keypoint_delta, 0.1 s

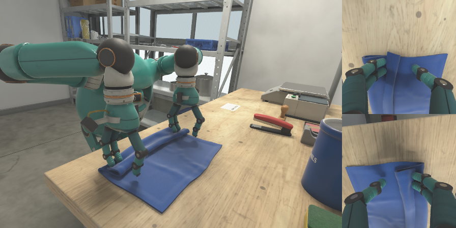R -88 262 369, 7 100 -6, -80 9 59, 55, tips 0 -37 146, 12 35 147, -12 36 147. L 67 262 579, 8 100 -5, 80 -9 -59, 54, tips 0 36 146, 12 -35 147, -12 -35 147. Camera 1191, 2 34 94, 100 -7 0

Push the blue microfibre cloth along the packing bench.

R503500498505499495498501500t500500500i500500500m500500500 L503499498498500500506500495t500500500i500500500m500500500
